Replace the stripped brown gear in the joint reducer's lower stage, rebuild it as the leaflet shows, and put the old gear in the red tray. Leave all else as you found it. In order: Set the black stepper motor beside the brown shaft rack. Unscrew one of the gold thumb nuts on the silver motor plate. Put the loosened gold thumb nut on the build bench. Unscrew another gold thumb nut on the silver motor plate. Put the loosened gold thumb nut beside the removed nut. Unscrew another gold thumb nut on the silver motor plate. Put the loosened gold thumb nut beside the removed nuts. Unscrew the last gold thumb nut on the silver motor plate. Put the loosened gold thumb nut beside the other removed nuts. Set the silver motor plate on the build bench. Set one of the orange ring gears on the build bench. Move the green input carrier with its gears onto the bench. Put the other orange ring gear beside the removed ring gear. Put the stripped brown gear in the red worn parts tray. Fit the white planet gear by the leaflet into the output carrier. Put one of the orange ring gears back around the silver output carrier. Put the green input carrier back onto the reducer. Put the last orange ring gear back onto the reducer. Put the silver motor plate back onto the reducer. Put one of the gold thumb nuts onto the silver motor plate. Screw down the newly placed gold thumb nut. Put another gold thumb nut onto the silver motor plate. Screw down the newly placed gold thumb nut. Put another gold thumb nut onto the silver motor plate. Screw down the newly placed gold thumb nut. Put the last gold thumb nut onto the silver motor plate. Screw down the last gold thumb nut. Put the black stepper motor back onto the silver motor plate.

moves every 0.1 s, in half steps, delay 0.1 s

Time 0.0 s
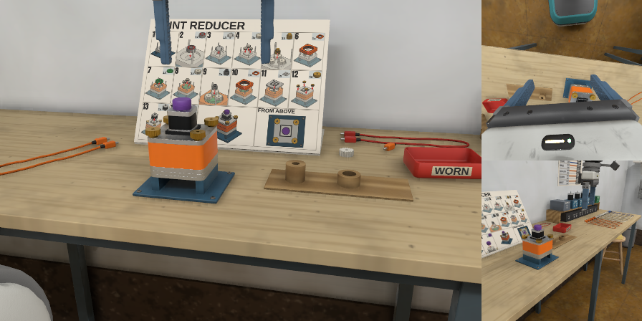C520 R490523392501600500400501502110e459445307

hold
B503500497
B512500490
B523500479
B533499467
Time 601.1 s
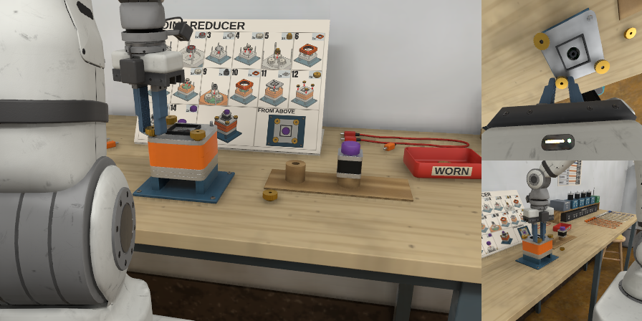C520 R462558432500600501581501441023e461447354

R500500498500610500500
R500500500500612500500
R500500500500610500500
R500500498500610500500
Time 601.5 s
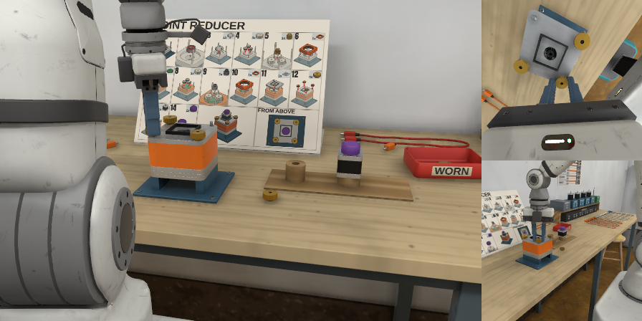C520 R461558432500600501516501401023e461447355

R500500500500610500500
R500500500500610500500
R500500500500610500500
R500500500500610500500
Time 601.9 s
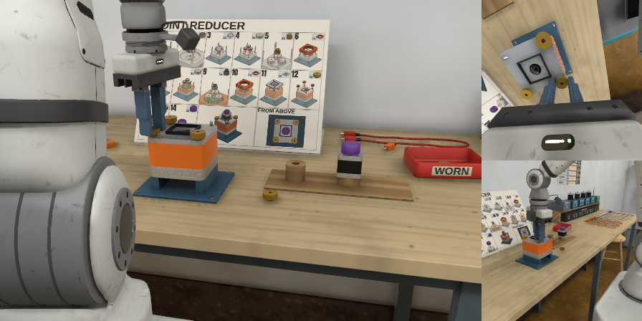C520 R461558432501600500443501418023e461447355

R500500500500610500500
R500500500500610500500
R500500500500610500500
R500500500500610500500
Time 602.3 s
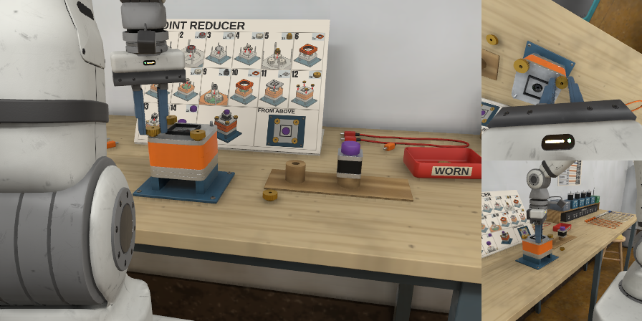C520 R461558433501600500402501482023e461447355

R500500500500610500500
R500500500500610500500
R502500500500610500500
R502500500500610500500
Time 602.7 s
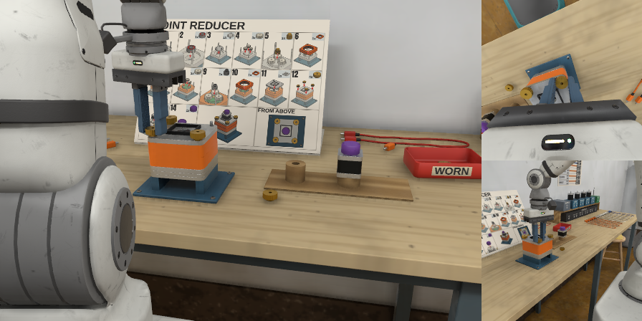C520 R461558433500600499417501556023e461447355

R502500500500610500500
R502500500500610500500
R502500500500610500500
R502500500500610500500
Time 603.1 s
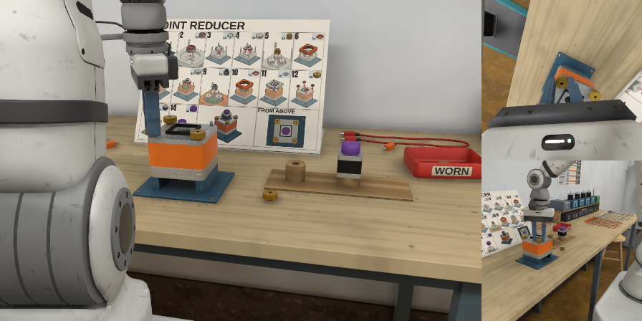C520 R462558433499600499480501598023e461447354

R502500500500610500500
R502500500500612500500
R502500500498612500500
R502502500498608500500
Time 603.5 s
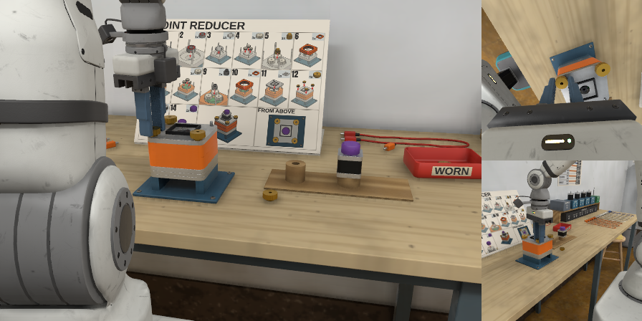C520 R462558433499600500555501583023e461447354

R502502500500598500500
R502502498500584500500
R502502498500552500500
hold
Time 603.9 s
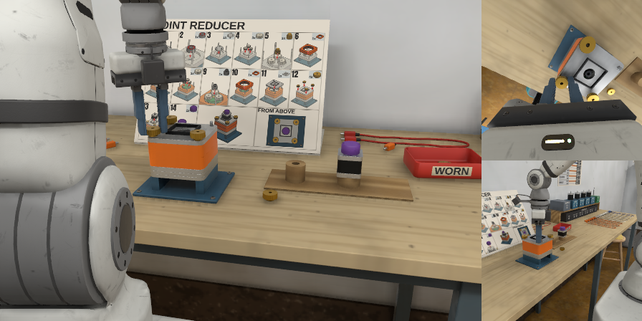C520 R462558433499600500594501533023e461447354

hold
hold
R500500500500500500500
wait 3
R500500500500500500515
R500500500500500500509
hold
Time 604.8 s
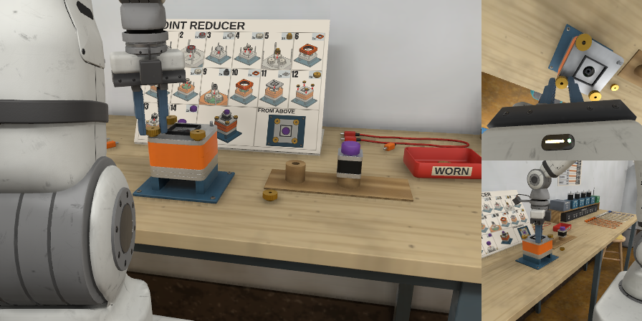C520 R462558433499600500596501529023e461447354

hold
R500500500500488500500
R502500498500458500500
R502500498500426500500
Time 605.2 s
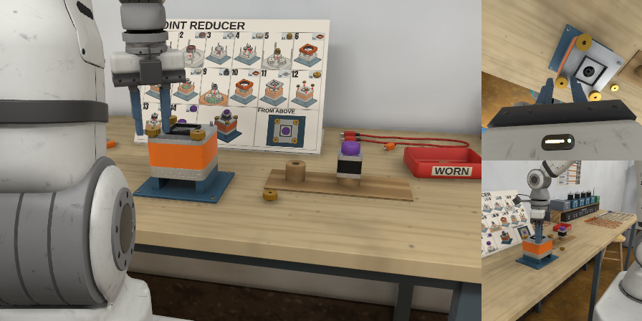C520 R462558433499600500595501532032e461447354

R500500500500404500500
R498500500500394500500
R498500500500390500500
R500498500500390500500
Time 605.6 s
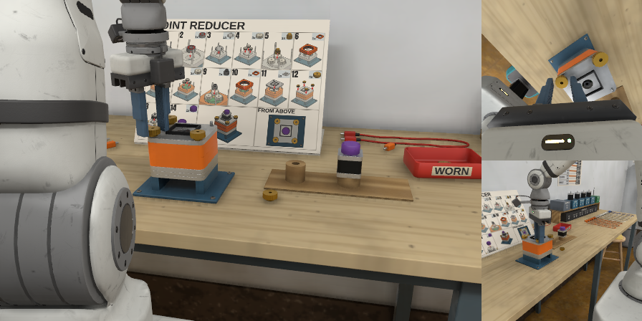C520 R462558433499600500559501581032e461447354

R500498500500390500500
R500500500500390500500
R500500500500390500500
R500500500500390500500
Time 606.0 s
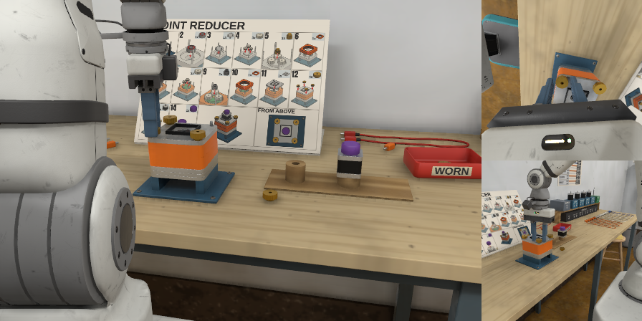C520 R462558433499600499486501599032e461447354

R500500500500390500500
R500500500500390500500
R500500500500390500500
R502500500500390500500
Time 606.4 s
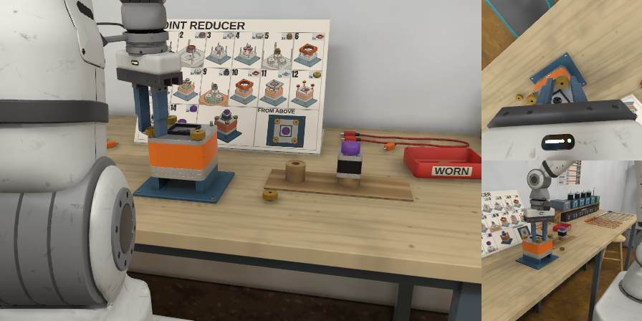C520 R461558433500600499420501560032e461447354

R502500500500390500500
R500500500500390500500
R500498500500390500500
R500500502500390500500
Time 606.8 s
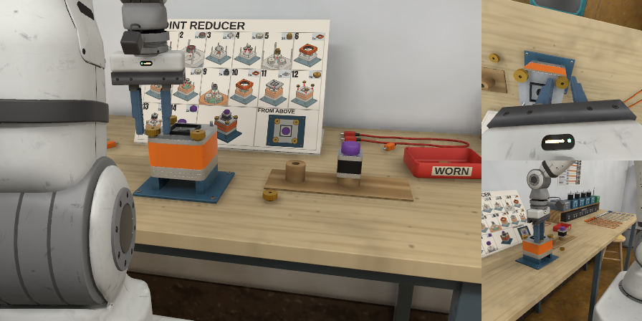C520 R462558432501600499401501487032e461447355

R500500502500390500500
R500500500500390500500
R498500500500390500500
R500500500500390500500
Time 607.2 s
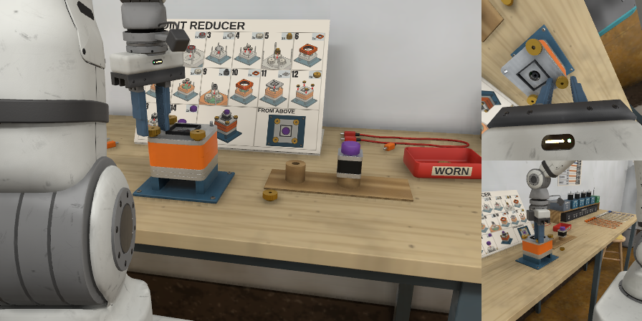C520 R461558433501600500438501421032e461447355

R500500500500390500500
R500500500500390500500
R500500500500390500500
R500500500500390500500
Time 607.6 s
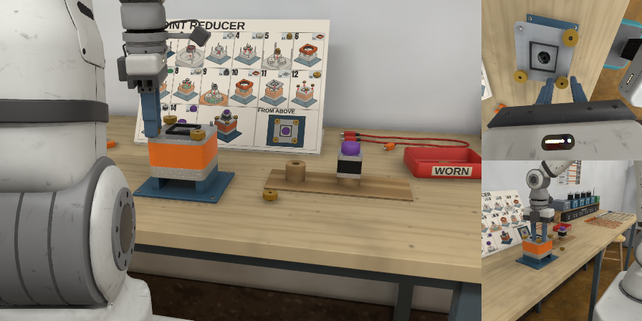C520 R462558432501600501511501401032e461447355

R500498500500390500500
R500498500500394500500
R500498500500404500500
R500500500500424502500
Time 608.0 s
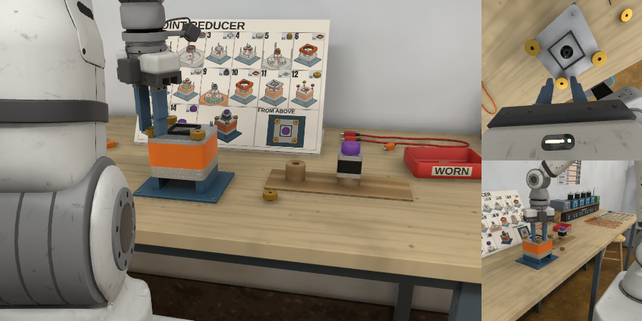C520 R462558432500600501577500436032e461447355

R500500500500458502500
hold
hold
R498500500500502500495
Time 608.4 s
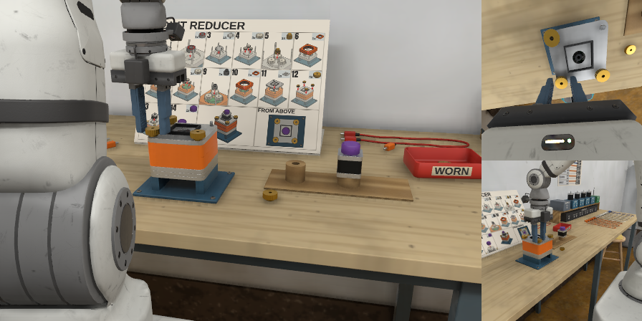C520 R462558432499600500594501467032e461447355

hold
hold
R500500500500500500495
hold
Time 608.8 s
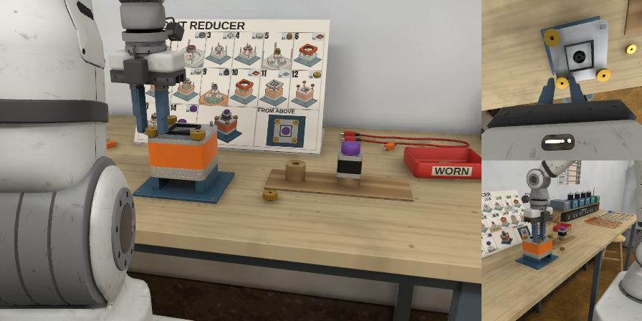C520 R462558432499600500594501466027e461447355

R500498500500500500495
hold
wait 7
R500496500500532500500
R500498500500566500500
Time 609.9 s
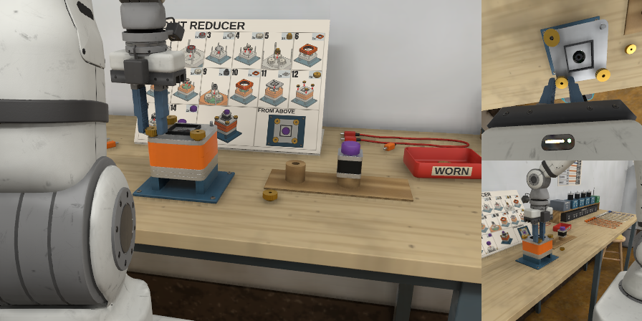C520 R462558432499600500594501465024e461447355

R500498498500592500500
R500498498500604498500
R500498498500608498500
R500498498500610500500
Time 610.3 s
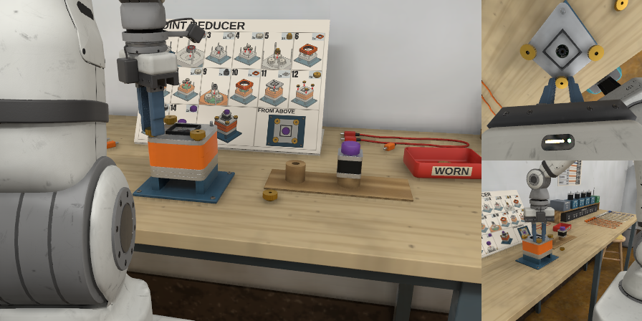C520 R462558432500600501552501415024e461447354

R500498498500610500500
R500498498500610500500
R500498498500610500500
R500498500500610500500
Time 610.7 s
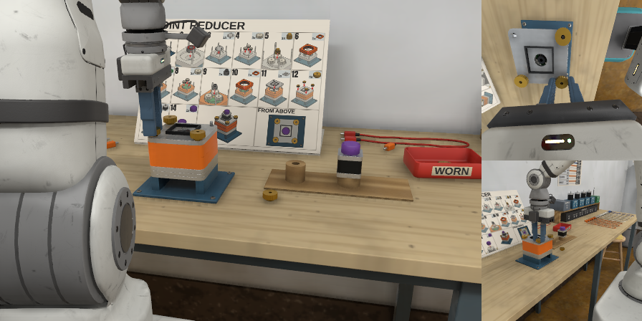C520 R461558432501600501478501402024e461447354

R500498500500610500500
R500498500500610500500
R500498500500610500500
R500498500500610500500
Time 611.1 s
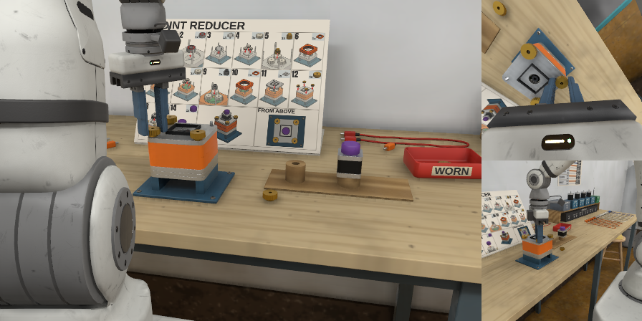C520 R461558433501600500416501446024e461447355

R500498500500610500500
R500498500500610500500
R500498500500610500500
R500498500500610500500
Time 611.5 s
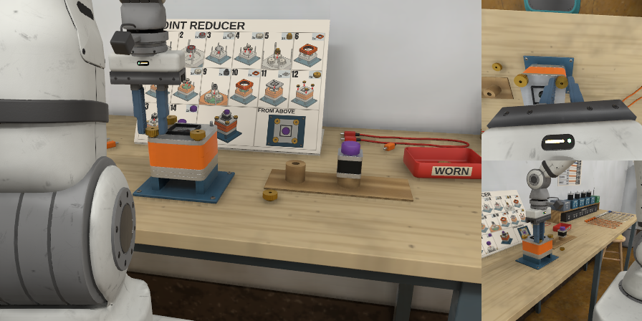C520 R461558433501600499402501520024e461447355

R500498500500610500500
R500498500500612500500
R500498500500612500500
R500498500500610500500
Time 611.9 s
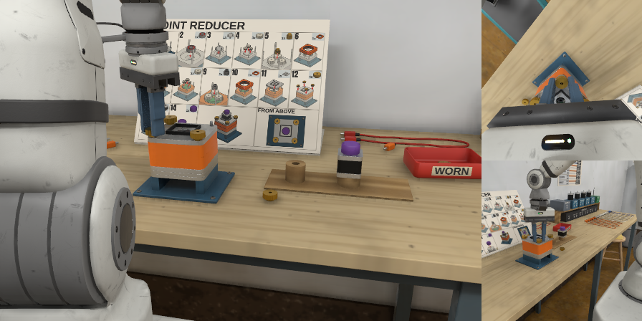C520 R461558433500600499445501584024e461447354

R500498500500610500500
R500498500500610500500
R500498500500610500500
R500498500500610500500
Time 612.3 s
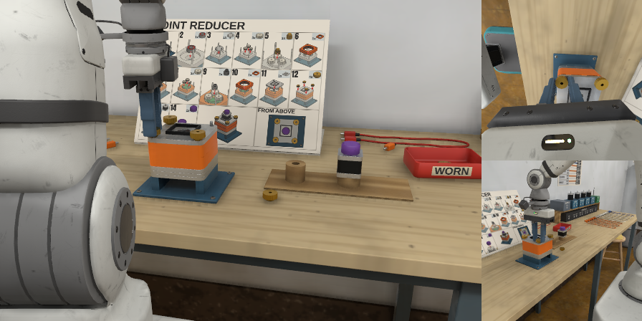C520 R462558433499600499519501598024e461447354

R500498500500610500500
R500498500500608500500
R502498498500600500500
R502498498500584500500
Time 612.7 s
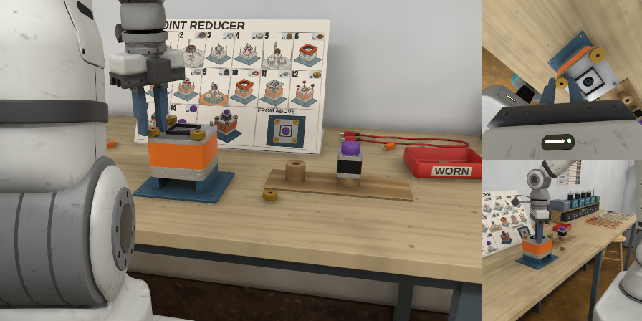C520 R462558433499600500582501557024e461447354

R502498498500552500500
hold
hold
hold
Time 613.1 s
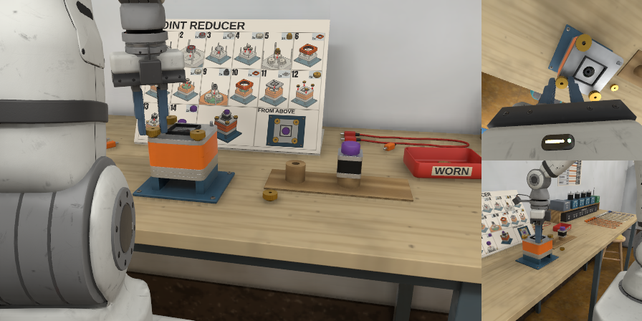C520 R462558433499600500596501529024e461447354

R502498498500500500515
R502498498500500500508
hold
hold
R498500500498482500500
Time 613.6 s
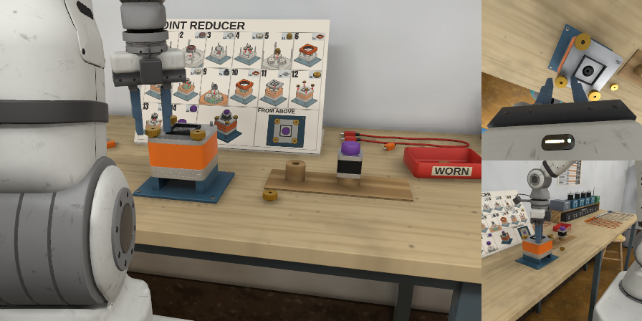C520 R462558433499600501596501529032e461447354

R500500500498450500500
R500500500500420500500
R500500498500402500500
R500500498500394500500
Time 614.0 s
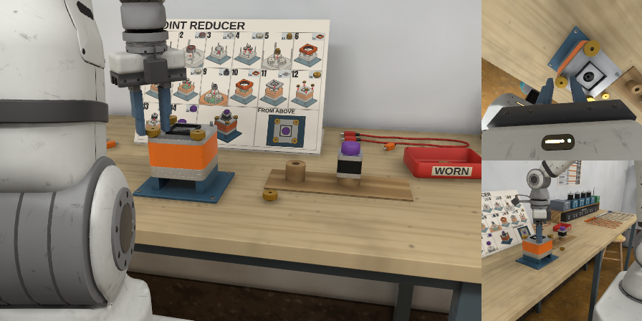C520 R462558433499600500582501557032e461447354

R500500500500390500500
R500500500500390500500
R500498500500390500500
R500498500500390500500
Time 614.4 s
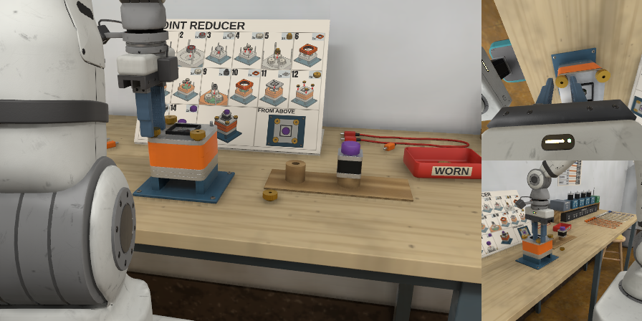C520 R462558433500600499520501598032e461447354

R500500500500390500500
R500500500500390500500
R500500500500390500500
R500498500500390500500
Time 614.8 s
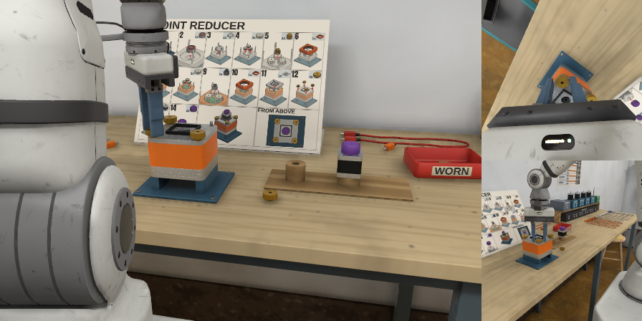C520 R462558433500600499446501584032e461447354

R500500500500390500500
R498500500500390500500
R500500500498390500500
R500498500500390500500
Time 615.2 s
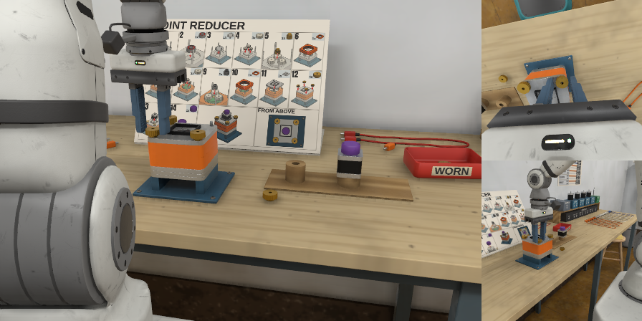C520 R461558433501600500402501522032e461447354

R500498500500390500500
R500498500500390500500
R500500500500390500500
R500500500500390500500
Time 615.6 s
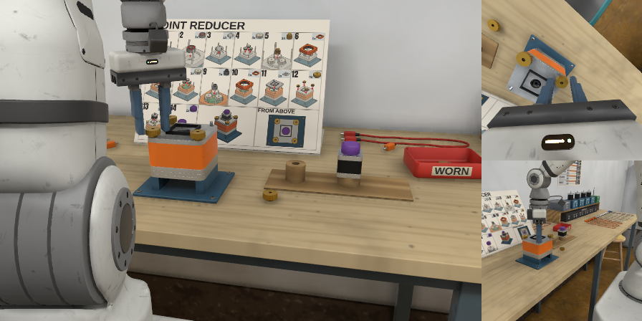C520 R461557433501600500415501447032e461447354

R500500498500390500500
R500500500500390500500
R502500500500390500500
R502500500500390500500
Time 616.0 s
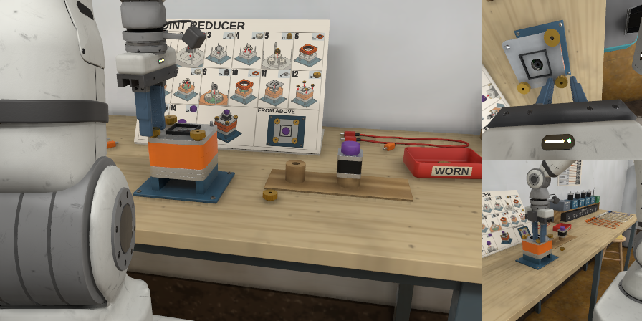C520 R461557432500600500477501403032e461447355

R500500500502390500500
R498500500502390500500
R500498500500390500500
R500498500500396500500
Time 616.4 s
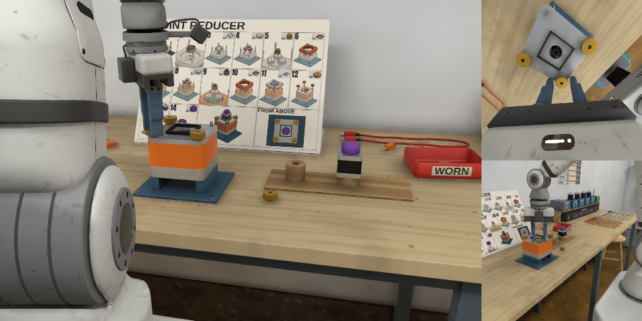C520 R462558432500600501552501414032e461447354

R500498500500406500500
R500498500500432500500
R500500500500466500500
hold
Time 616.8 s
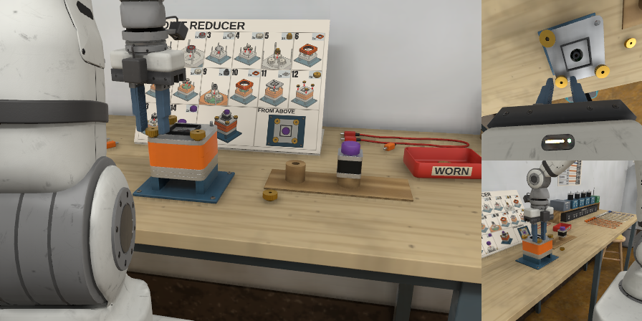C520 R462557432499600501593501463032e461447354

hold
hold
R500498500500500500494
hold
hold
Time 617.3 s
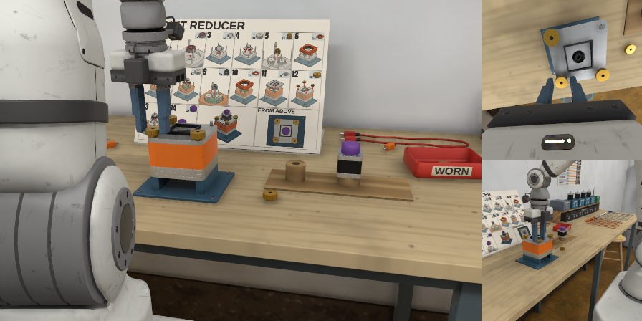C520 R462557432499600500594501467032e461447354

R500500500500500500494
hold
hold
R500500500500500500494
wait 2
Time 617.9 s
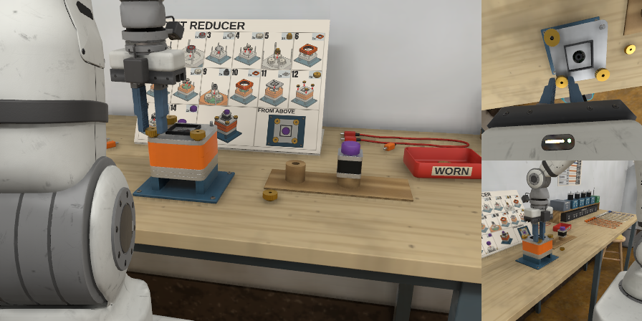C520 R462557432499600501594501467023e461447354

hold
hold
R500502500
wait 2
R500502500500528500500
R500502500500558500500
R500502500500582500500
R500502500500592500500
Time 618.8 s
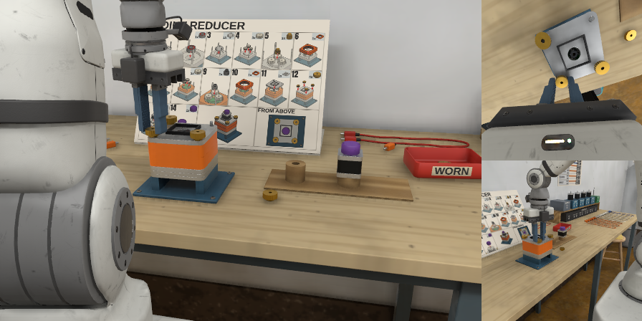C520 R462557432499600501583501444023e461447354

R500502500500598500500
R500502500500600500500
R500502500500602500500
R500502500500600500500
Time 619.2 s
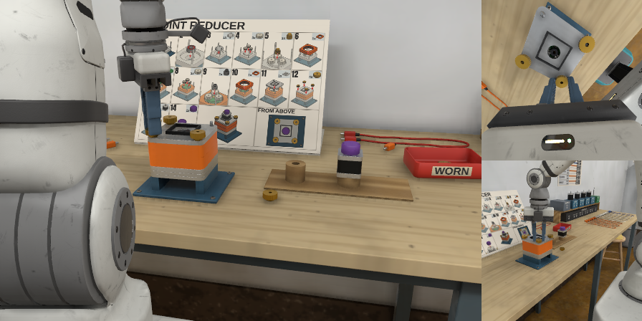C520 R462557432500600501529501404023e461447354

R500502500500594500500
R500502500500588500500
R500502500500582500500
R500502500500576500500
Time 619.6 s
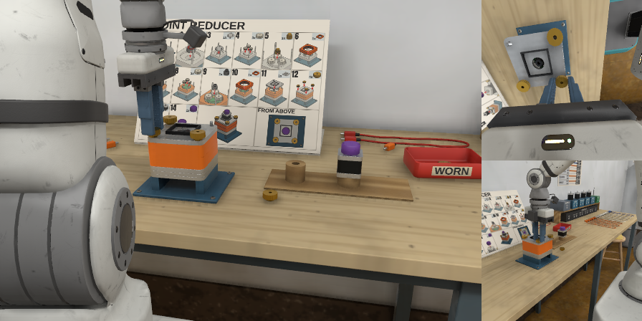C520 R461557432501600501466501406023e461447354

R500502500500568500500
R500502500500560500500
R500502500500552500500
R500502500500546500500
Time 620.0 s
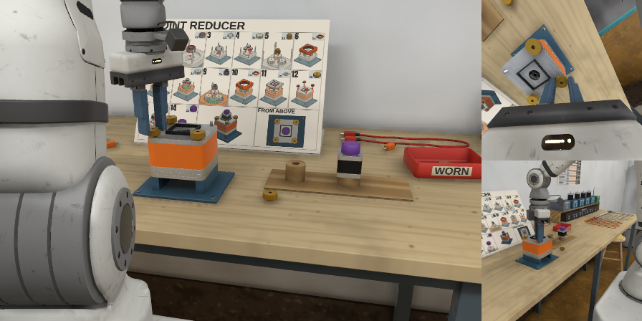C520 R461557433501600501428501431023e461447354

R500502500500538500500
R500502500500532500500
R500502500500530500500
R500502500500530500500
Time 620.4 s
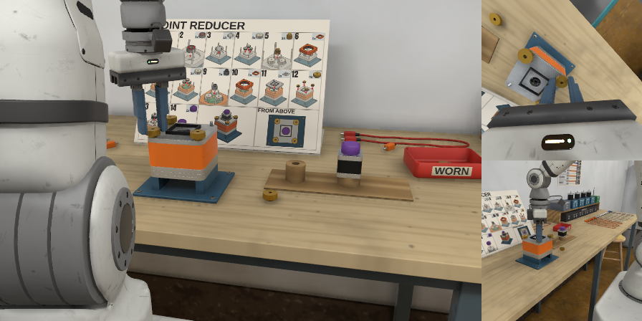C520 R461557433501600500413501451023e461447354

R500502500500530500500
R500504500500528500500
R500504500500528500500
R500504500500530500500
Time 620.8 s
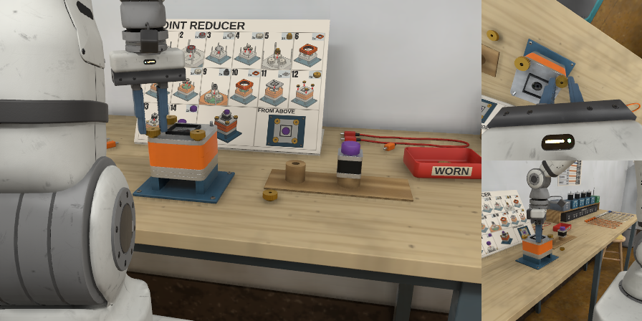C520 R461557433501600500405501470023e461447354

R500504500500530500500
R500504500500530500500
R500504500500528500500
R500504500500530500500
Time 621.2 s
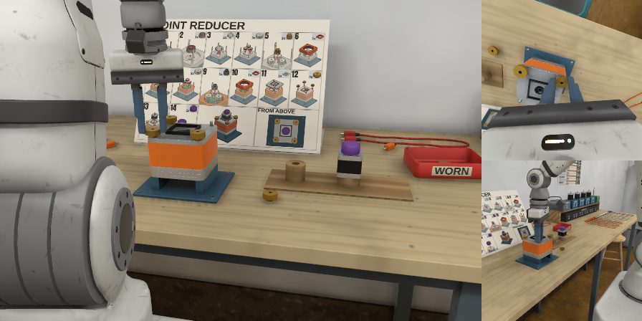C520 R461557433501600500401501490023e461447354

R500504500500530500500
R500504500500528500500
R500502500500522500500
R500502500500516500500
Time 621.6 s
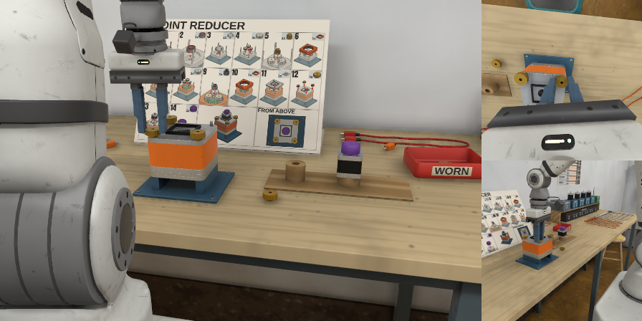C520 R461557433501600500400501508024e461447354

R500502500500512502500
R500502500500512502500
R500502500500512500500
R500502500500510500500
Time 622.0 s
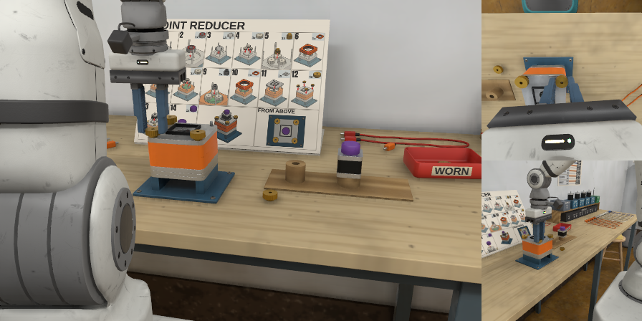C520 R461557433501600500401501516024e461447354

R500502500500510500500
R500502500500510500500
R500502500500510500500
R500502500500510500500
